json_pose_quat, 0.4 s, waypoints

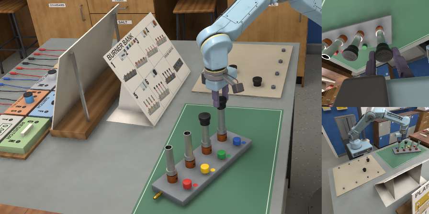R 508 413 170, 0 0 -100, -42 -91 0, 34. Base. Camera 257 1522 860, 31 -80 -52, -95 -30 -11
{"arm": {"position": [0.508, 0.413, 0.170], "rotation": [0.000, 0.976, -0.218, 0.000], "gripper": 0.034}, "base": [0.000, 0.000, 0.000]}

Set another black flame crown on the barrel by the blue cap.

{"arm": {"position": [0.509, 0.413, 0.168], "rotation": [0.000, 0.977, -0.212, 0.001], "gripper": 0.024}}
